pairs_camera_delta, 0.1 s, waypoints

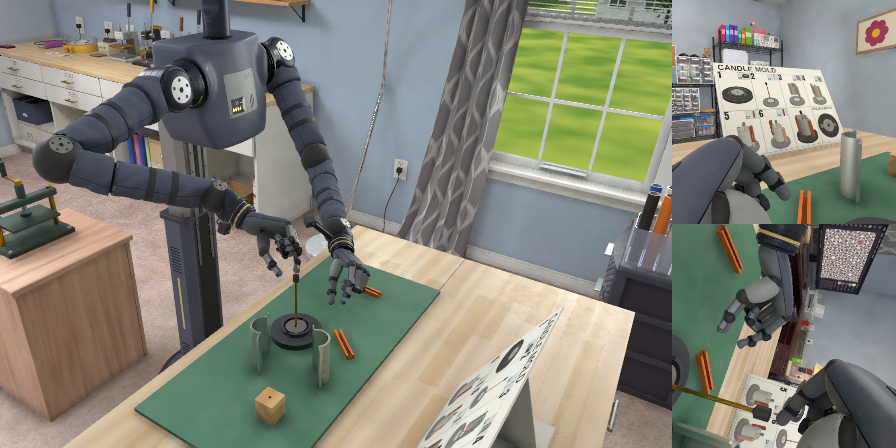R -103 94 1169, 34 85 -41, 91 -18 37, 13, tips 15 27 124, 15 66 126, 7 44 74, -10 40 66, -22 39 60. L 5 171 1267, -28 88 -38, -64 12 76, 14, tips 15 -26 124, 15 -67 126, 6 -44 74, -10 -40 66, -21 -39 60. Base. Camera 814, 3 -88 -47

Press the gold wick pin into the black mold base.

R: position x=+1 y=+0 z=+0 rotation rx=+0.1 ry=+0.4 rz=-0.7 grip=-1 thumb thumb_x=+0 thumb_y=+0 thumb_z=+0 index index_x=+0 index_y=+1 index_z=+0 middle middle_x=+0 middle_y=+0 middle_z=+0 ring ring_x=+0 ring_y=+0 ring_z=+0 little little_x=+1 little_y=+0 little_z=+0 | L: position x=+1 y=+0 z=+0 rotation rx=+0.0 ry=-0.4 rz=-0.2 grip=+1 thumb thumb_x=+0 thumb_y=+0 thumb_z=+0 index index_x=+0 index_y=+0 index_z=+0 middle middle_x=+0 middle_y=+0 middle_z=+0 ring ring_x=+0 ring_y=+0 ring_z=-1 little little_x=+1 little_y=+0 little_z=+0 | base forward=+0 left=+0 turn_left=+0.0
